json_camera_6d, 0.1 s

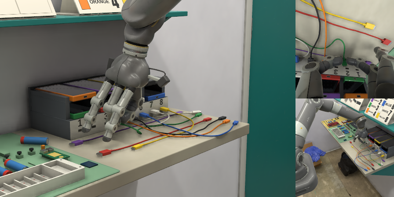R -72 61 1190, -22 94 25, -48 12 -87, 8, tips 0 -17 159, 30 95 176, 0 14 160, -30 95 176. Camera 352, -1 -98 -22
{"arm": {"position": [-0.072, 0.061, 1.190], "rotation": [0.851, 0.314, -0.421, -0.476, 0.121, -0.871], "gripper": 0.008, "thumb": [0.000, -0.017, 0.159], "index": [0.030, 0.095, 0.176], "middle": [0.000, 0.014, 0.160], "ring": [-0.030, 0.095, 0.176]}}

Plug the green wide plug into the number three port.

{"arm": {"position": [-0.069, 0.067, 1.211], "rotation": [0.798, 0.336, -0.499, -0.560, 0.110, -0.821], "gripper": 0.000, "thumb": [0.000, -0.003, 0.150], "index": [0.030, 0.095, 0.176], "middle": [0.000, -0.007, 0.148], "ring": [-0.030, 0.096, 0.175]}}
